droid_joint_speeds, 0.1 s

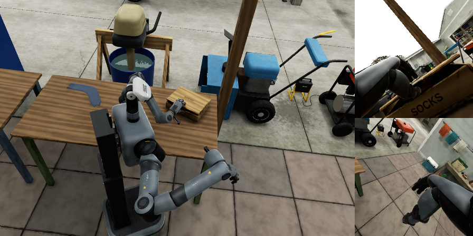R joints 118 139 -97 119 -83 80 -168, 380 -425 403, -8 2 -100, 98 -16 -9, 73, tips 16 2 124, 28 91 125, 6 91 125, -17 91 121. L joints 43 73 -99 108 -29 -95 139, 536 379 106, 62 47 -63, -50 -38 -78, 24, tips 17 -26 124, 25 -67 125, 6 -67 125, -14 -67 121. Torso joints 693. Base. Camera -165 -936 1524, 31 62 -72, 92 -38 7

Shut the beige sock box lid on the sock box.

[0.00, -0.01, 0.00, -0.01, 0.00, 0.00, 0.00, 0.24, 0.000, 0.000, 0.000, 0.000, 0.000, 0.000, 0.000, 0.000, 0.000, 0.000, 0.000, 0.000, -0.03, -0.06, 0.00, -0.09, -0.01, 0.01, 0.03, 0.76, 0.000, 0.000, 0.000, 0.000, 0.000, 0.000, 0.000, 0.000, 0.000, 0.000, 0.000, 0.000, 0.000, 0.000, 0.000, 0.00]
